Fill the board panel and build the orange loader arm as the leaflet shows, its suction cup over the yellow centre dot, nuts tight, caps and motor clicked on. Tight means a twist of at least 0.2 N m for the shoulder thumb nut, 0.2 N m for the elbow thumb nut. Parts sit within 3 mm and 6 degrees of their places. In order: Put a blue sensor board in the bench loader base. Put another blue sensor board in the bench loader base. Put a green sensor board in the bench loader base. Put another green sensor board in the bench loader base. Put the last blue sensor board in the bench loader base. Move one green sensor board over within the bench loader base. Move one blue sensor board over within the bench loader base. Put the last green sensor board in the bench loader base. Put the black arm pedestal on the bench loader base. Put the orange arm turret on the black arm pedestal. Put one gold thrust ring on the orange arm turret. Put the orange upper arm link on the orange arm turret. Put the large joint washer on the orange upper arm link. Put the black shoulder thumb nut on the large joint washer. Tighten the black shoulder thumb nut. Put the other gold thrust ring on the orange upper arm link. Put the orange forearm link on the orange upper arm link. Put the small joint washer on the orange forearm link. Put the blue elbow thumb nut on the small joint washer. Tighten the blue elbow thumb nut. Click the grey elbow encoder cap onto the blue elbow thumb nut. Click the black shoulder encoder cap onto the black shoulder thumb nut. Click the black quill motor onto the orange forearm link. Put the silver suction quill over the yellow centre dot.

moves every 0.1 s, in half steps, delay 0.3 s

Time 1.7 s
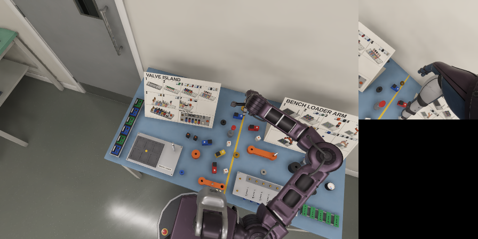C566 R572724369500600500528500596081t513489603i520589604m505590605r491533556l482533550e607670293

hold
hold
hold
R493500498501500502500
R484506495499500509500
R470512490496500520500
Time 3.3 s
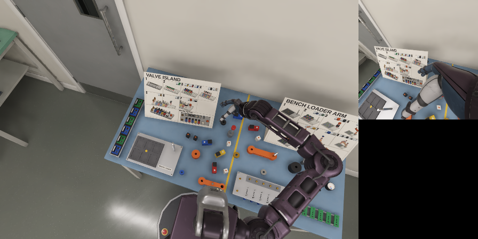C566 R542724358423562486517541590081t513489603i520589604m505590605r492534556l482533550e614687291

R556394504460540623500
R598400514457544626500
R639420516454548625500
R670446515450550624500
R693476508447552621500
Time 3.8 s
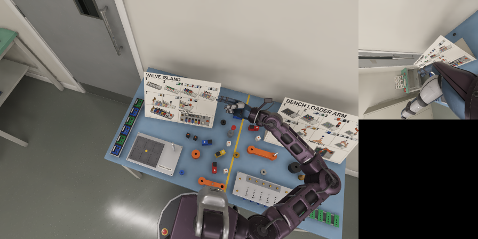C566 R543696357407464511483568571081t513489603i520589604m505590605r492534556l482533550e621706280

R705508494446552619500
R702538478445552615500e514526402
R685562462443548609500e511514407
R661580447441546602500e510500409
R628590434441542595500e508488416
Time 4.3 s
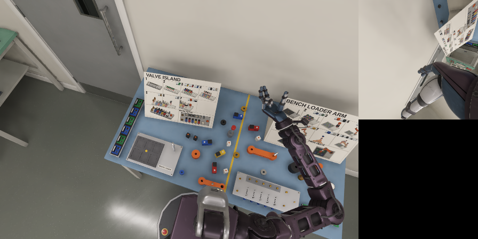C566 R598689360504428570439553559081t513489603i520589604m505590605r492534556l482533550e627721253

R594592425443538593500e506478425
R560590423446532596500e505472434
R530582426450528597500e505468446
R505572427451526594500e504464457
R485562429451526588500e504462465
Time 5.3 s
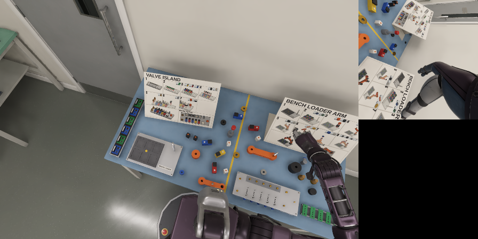C566 R628730327551570550431499573081t513489603i520589604m505590605r492534556l482533550e630710225

R444502454463508545500e503472497
R450498461467508537500e502474501
R456496465471506530500e502482499
R465494473478504523500e501484504
R471494482482502518500
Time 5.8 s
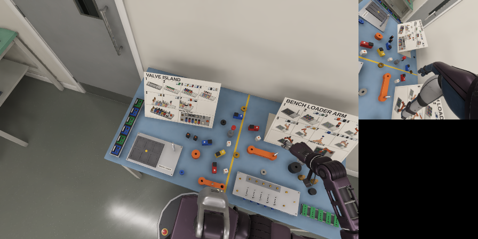C566 R613734311513598513442496582081t513489603i520589604m505590605r492534556l482533550e631700223

R482496489488502510500
R490498495
R496500499499500502500
hold
hold
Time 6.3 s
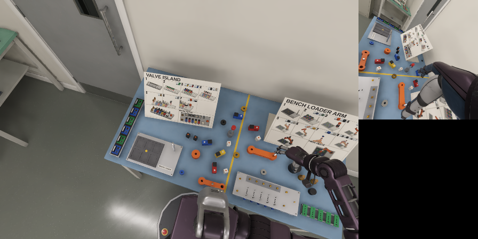C566 R606733306501600500445500583081t513489603i520589604m505590605r492534556l482533550e632697223

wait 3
R496498501
hold
hold
R496500501
hold
R498504499498502501500
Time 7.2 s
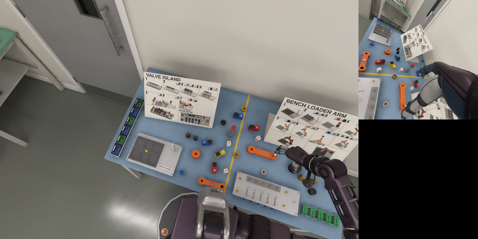C566 R606733306500600500445500583081t513489603i520589604m505590605r492534556l482533550e632697223

R499510498499506502500
R499520498497510505500
R496528499497514509500e495536497
R492534500493518512500e494546495
R485538505494518514500e492556502
R476546509493520517500e490562507
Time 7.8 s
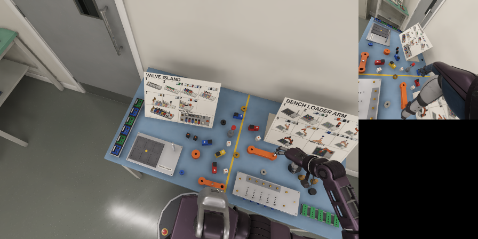C566 R606737305496600498450500587081t513489603i520589604m505590605r492534556l482533550e631701223

R463550515491520519500e488568516
R449552524491518519500e485574527
R435550534491514519500e483576541
R417546544491510519500e481574554
R401540551491506519500e479566569
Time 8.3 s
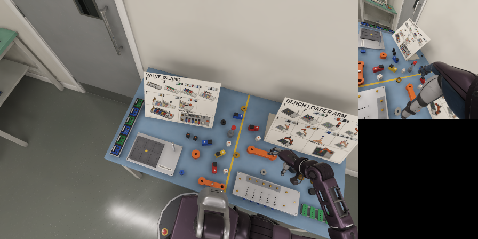C566 R599749308480598493466500594081t513489603i520589604m505590605r492534556l482533550e629717226

R385530554493502517500e475558583
R375518555495498512500e472548594
R366508553496494507500e469534605
R361500546499490502500e467518612
R361494538501488498500e465502617
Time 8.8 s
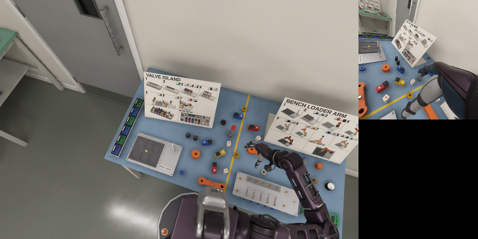C566 R576757319466593487470502595081t513489603i520589604m505590605r492534556l482533550e624731240

R369490529504486493500e463488614
R377488521507486488500e461472612
R391490512507486483500e459460605
R406492506511488480500e458452596
R421496501513490479500e460450583
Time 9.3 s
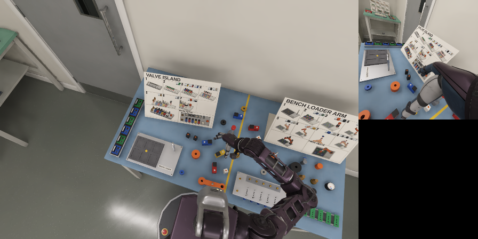C566 R539757330471594484459503591081t513489603i520589604m505590605r492534556l482533550e613733276

R437498498513490481500e463448570
R451500496513492481500e466444560
R461502497513492481500e468446552
R472504498512494484500e470454540
R481504500510496486500e478462530
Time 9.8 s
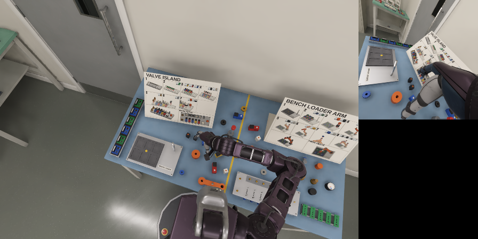C566 R521756331489599492451502587081t513489603i520589604m505590605r492534556l482533550e602720297

R487502500508498491500e483474520
R493500498505498494500e491484511
hold
R498500499
hold
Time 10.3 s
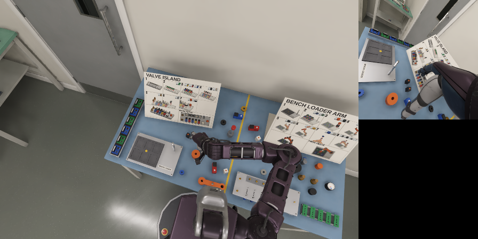C566 R517757331499600500449500586081t513489603i520589604m505590605r492534556l482533550e597711304

hold
R498518499t500503501i500496501m500496500e498498501
R498536499t500512501i500485501m500488500e496500501
R498538499m500488500e496502501
R498530499t500513500i500489500m500488500e498510499
R499516498t500510500i500490500m500488500
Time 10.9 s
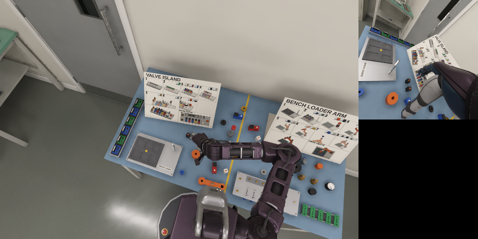C566 R517759331500600500448500586081t513491604i520586605m505587605r492534556l482533550e597711304

Rt500513500i500488500m500488500
Rt500514500i500489500m500488500
Rt500512500i500488500m500488500
Rt500510500i500494500m500492500
Rt500503500i500495500m500495500
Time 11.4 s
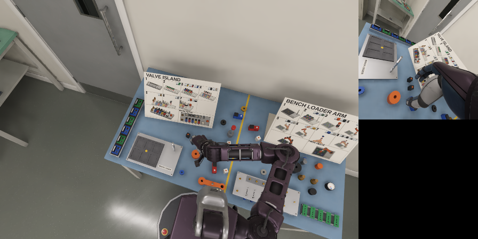C566 R517765331500600500448500586043t513511605i520565606m505567605r492534556l482533550e596713304

Rt500503500m500497500
Rt500503499i500496499m500497499r500500499
Rt500502500i500499500m500498500 B501502503
B504506511
R496500501501500498500 B508513524
R493502504 B513520536
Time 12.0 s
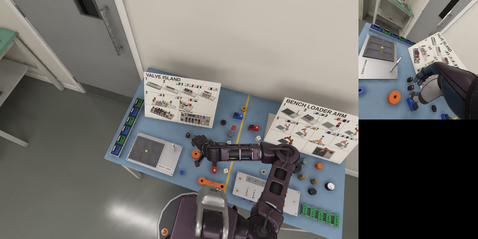C566 R517765330500600500448500586020t513523604i520555605m505556605r492534555l482533550e596713304

B517526547
B520531557
B522536565
B523540570
B524542574
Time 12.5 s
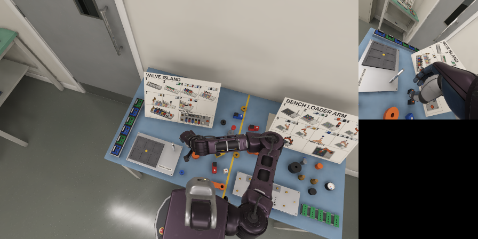C566 R497765339500600501438500578020t513523605i520555606m505555605r492534555l482533550e575713326

B525543577
B525543576
B525542575
B523539570
B521536564
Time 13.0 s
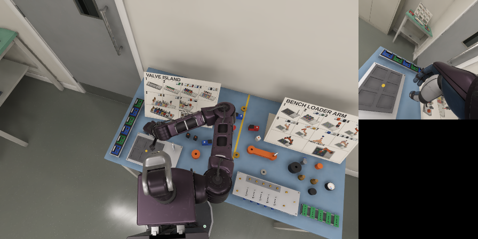C566 R450765348500600500419500559020t513523605i520555606m505555605r492534555l482533550e528713357

B518531555
B515525545
B511518532
B508511521
hold
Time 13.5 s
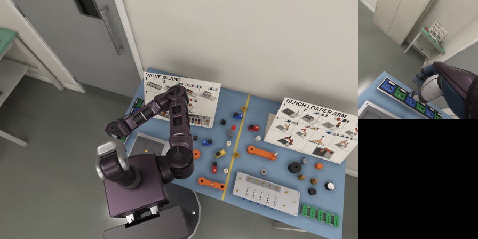C566 R408765346501600501407500538020t513523605i520555606m505555605r492534555l482533550e485713372

hold
hold
hold
hold
hold
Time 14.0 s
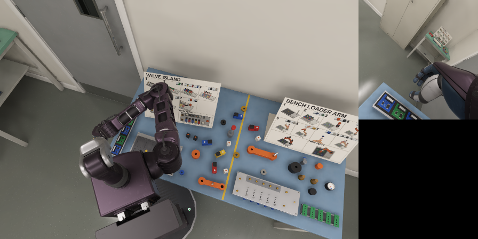C566 R400765344500600501406500533020t513523605i520555606m505555605r492534555l482533550e478713374

hold
hold
R503516495
R502538493
R502562493
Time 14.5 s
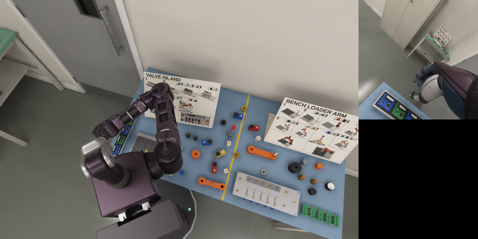C566 R400765344500600501406500533020t513523605i520555606m505555605r492534555l482533550e478713374

R501578496
R501584496498500501500
R501582496e505546482
R501570498
R499556498
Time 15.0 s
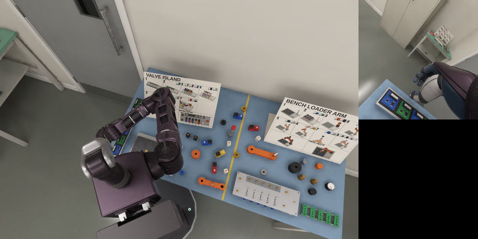C566 R401776343500600501406500533020t513523605i520555606m505555605r492534555l482533550e479721372

R499540498
R499526498
R499514496
hold
hold
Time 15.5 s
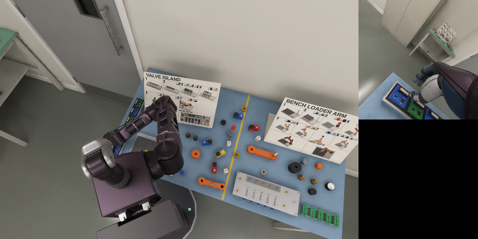C566 R401793343500600500406500533020t513523605i520555606m505555605r492534555l482533550e480731367

hold
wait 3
R497512497
R495526497
R495534497
R498534499
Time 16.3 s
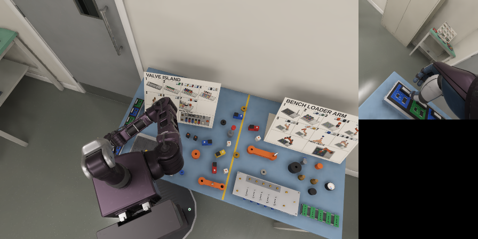C566 R401795343500600500406500533020t513523605i520555606m505555605r492534555l482533550e480731367

R499528496e497512490
R499520496e496508495
R499510498e497504497
Re499502498
hold
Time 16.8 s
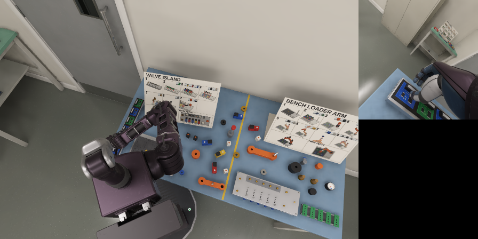C566 R400802343500600500406500533020t513523605i520555606m505555605r492534555l482533550e480735364

hold
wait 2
R498500499502502499500
R498504499
R499508498
R499512498
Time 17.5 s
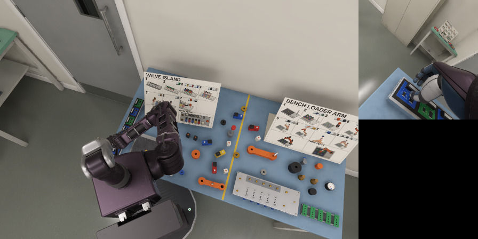C566 R401803343500600500406500533020t513523605i520555606m505555605r492534555l482533550e480736364

R499512498
R498512499
R499512498
R499512498
R499500498
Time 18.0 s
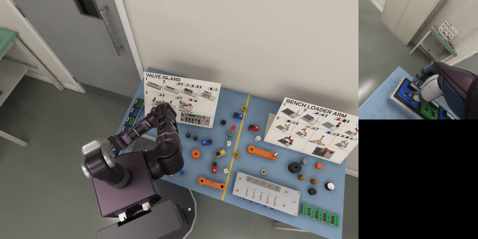C566 R400806343500600501406500534020t513523605i520555606m505555605r492534555l482533550e479737363

hold
R498500501
hold
hold
hold
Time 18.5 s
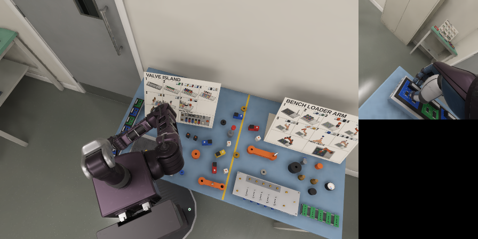C566 R400806343500600500406500534020t513523605i520555606m505555605r492534555l482533550e479738363

R499498498t500505500i500494500m500495500
hold
R498496501t500505500i500493500m500495500
Rt500505500i500493500m500494500
Rt500501500i500493500m500494500
R499500498t500503499i500497499m500499499
Rt501509497i499496498m500498498
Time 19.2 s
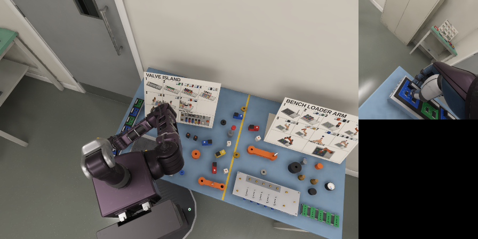C566 R400806343500600501406500534010t513527605i520549606m505550606r492534555l482533550e479738363

Rt501515495i498495497m500497497r500500498l500500498
Rt502516495i499496497m500495497
Ri499496497r500500497
Ri499495497l501500498
R499500496t503513496i498493497r500500498
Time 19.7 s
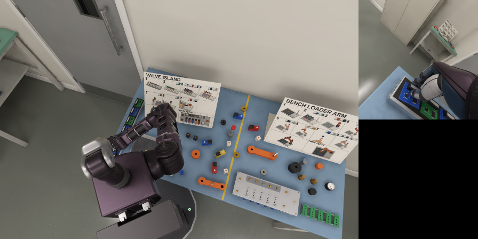C566 R400806343500600500406500534008t512527605i520546606m505549605r492534555l482533549e479738363

hold
Rr500500498l500500498
R499500498
hold
Rr500501498l500501498
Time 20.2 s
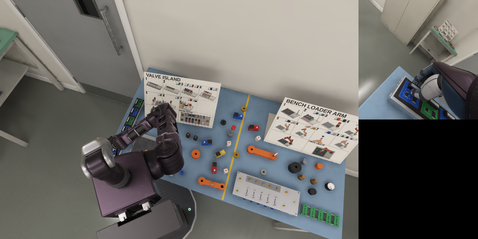C566 R400806343500600501406500534008t513528605i520548606m506549605r492533552l483533546e479738363

R503490497
R509470495
R533460490
R565466480500502500500m499495498r500501499l500501499
R590480473e580496503
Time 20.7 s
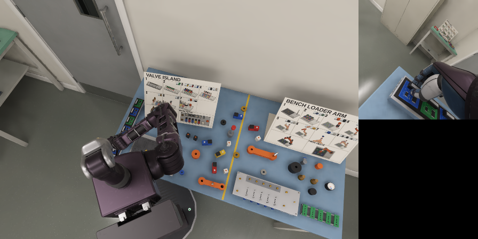C566 R401803342500600500406500534008t513528605i520548606m506549605r492534548l482534543e480737364

R601492469500502500500e589498496
R605500468500504500500e595500488
R605506468r499501499e596500479
R601510469e596498473
R601514469500502500500e597494468
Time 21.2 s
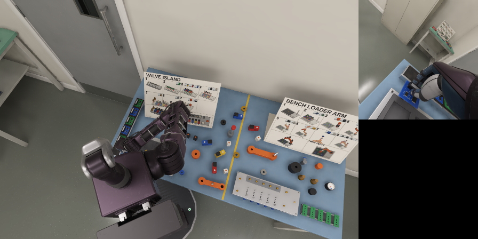C566 R424798336500600501407499536008t513528605i520548606m505549605r492535548l482535543e500736364

R592516472
R577518477499504498500
R554522484
R532522488
R515518493
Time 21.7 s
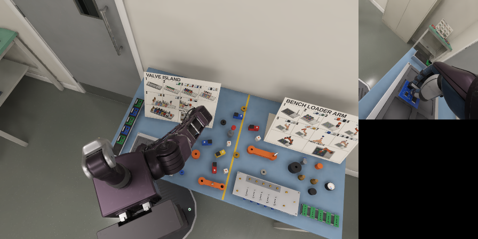C566 R447801330499600501407499537008t513528605i520548606m505549605r491536547l482535542e520735357

hold
R500502500
hold
hold
hold
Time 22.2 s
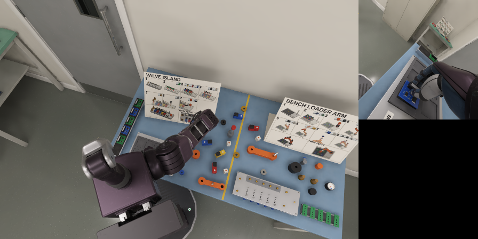C566 R453805328500600500408500538008t513528605i520548606m505549605r491536547l482535542e527735353

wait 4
R496500501
hold
hold
Rt501513496m500496499
hold
hold
R498506499500496500500
R498512499500494500500
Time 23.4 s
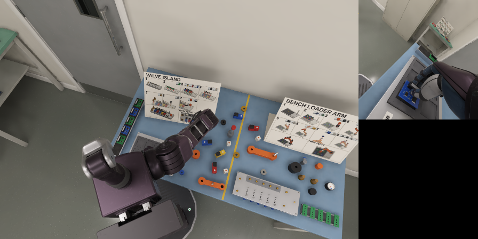C566 R453805328500600500408500538008t513528605i520548606m505549605r491536547l482535542e527734353

R498514499
R498514499500498500500
R500510500
R502506501
R506506505
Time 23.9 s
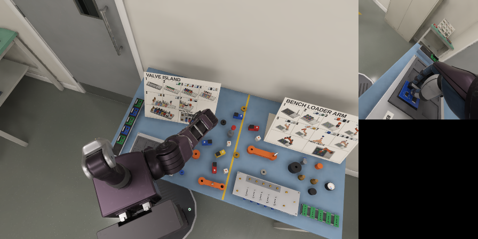C566 R453807328500600500407500536008t513528605i520548606m505549605r491536547l482535542e526735353

R508504506
hold
hold
R498504499
R493504498
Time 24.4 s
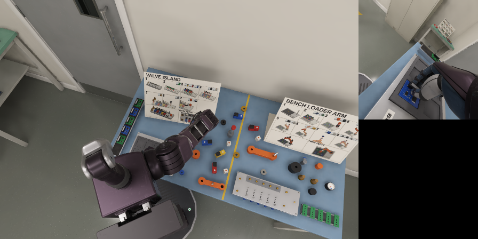C566 R453808329499600500406499535007t513529604i520549606m505550606r491536547l482535542e528734353

R493504496
hold
hold
hold
R498500499
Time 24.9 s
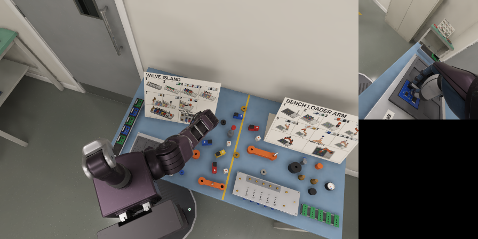C566 R453808328499600501406499535007t513528605i520547606m505549605r491536547l482535542e527735353

hold
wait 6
Rt502509497i499495498m500497499
Rt500503499i500498499m500499499
R498502499t500499500i500501500m500501500
Rt500497500i500504500m500504500
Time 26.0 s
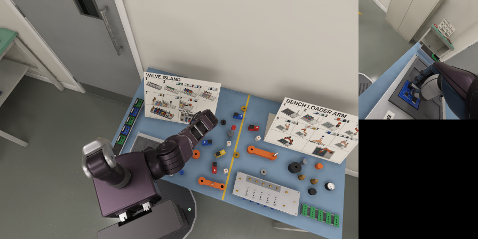C566 R453808328500600500406500535008t513528605i520548606m505549605r491536547l482535542e526735353

Rt500495500i500507500m500506500
Rt500495500i500510500m500506500r500500501l500499501
Rt500498500i500509500r500498505l501498505
Ri500507500r500499504l500499503
Rr501498504l501499505
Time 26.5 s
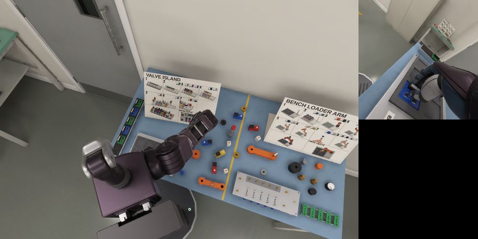C566 R453808328500600500406500535018t512523605i520553605m506554605r491536547l482535543e526735353

Ri500501500r500499504
Ri500497500r500499504l500499503
Rr500500503
Ri500497500l500500501
hold
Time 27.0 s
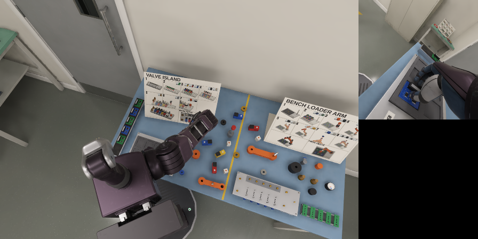C566 R453808328500600500406500535022t512522605i520559605m505555605r492533554l482533549e526735353

hold
Ri500498500
hold
hold
R500502500i500498499
hold
Ri500497499
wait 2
R498478499
R490454503i500496500
R461444522499500498500i500500501
R431448542499498496500
